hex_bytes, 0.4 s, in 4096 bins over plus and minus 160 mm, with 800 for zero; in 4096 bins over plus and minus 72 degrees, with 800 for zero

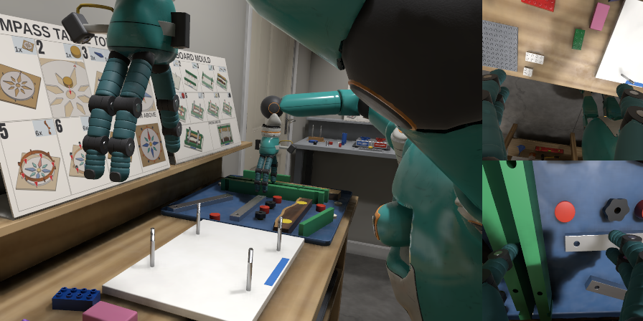R 98 297 1192, 0 100 0, -36 0 -93, 108, tips 0 -63 146, 12 62 147, -12 62 147. L -94 70 393, 0 100 0, 20 0 98, 126, tips 0 75 145, 12 -74 147, -12 -74 147. Base. Camera 1218, 1 19 98, 100 -5 0

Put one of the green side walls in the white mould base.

80080087F7FF7FE7FE23E800800800800800800800800800800800800800800800000800800800800800800800800800800800800
